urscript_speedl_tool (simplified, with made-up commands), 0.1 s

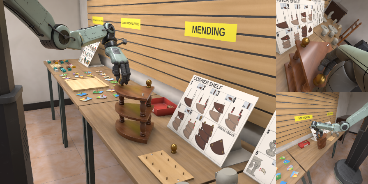R -85 326 1302, 0 100 0, 48 0 -88, 45, tips 19 24 148, 31 89 150, 8 88 150, -13 48 79. Base. Camera 576, 0 29 96, 100 0 0

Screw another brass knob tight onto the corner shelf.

speedl(in_tool([-0.001, 0.004, 0.000, 0.00, 0.00, -0.61]), a=5)
rq_move(155)
set_thumb([0.000, 0.000, 0.000])
set_index([0.000, 0.000, 0.000])
set_middle([0.000, 0.000, 0.000])
set_ring([0.000, 0.000, 0.000])
set_base([0.000, 0.000, 0.00])
